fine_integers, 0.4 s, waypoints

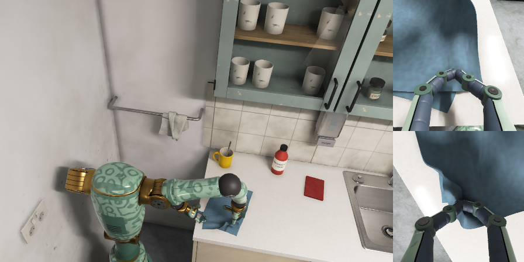R 155 -480 53, 0 0 -100, 98 -22 0, 0, tips 0 1 94, 0 6 95. L 160 -344 27, -4 -84 -54, -100 4 0, 0, tips 0 0 95, 0 -5 97. Camera -732 -383 1307, 77 9 -64, 16 -99 5
15502,-47965,5338,-24496,-19663,-61,0,0,94,9356,0,592,9452,16036,-34378,2705,15738,-16470,8602,0,0,13,9464,0,-452,9653

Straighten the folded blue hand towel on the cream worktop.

15419,-48208,4856,-24504,-19658,-65,72,0,2697,6459,0,-3047,4942,16055,-33540,3053,15670,-16462,8546,3,0,62,9392,0,58,9411
